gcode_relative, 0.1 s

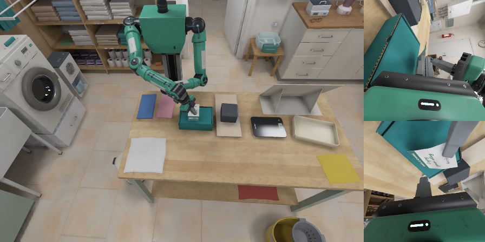R 700 247 1051, 6 47 -88, -90 40 15, 0. L 620 214 1038, 50 83 -26, 47 0 88, 0. Base. Camera 1435 256 1988, -58 -8 -81, -7 100 -5

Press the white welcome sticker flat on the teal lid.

T2 G91 G1 X-1.0 Y0.1 Z-3.3 A0.0 B0.0 C0.0 S0.0
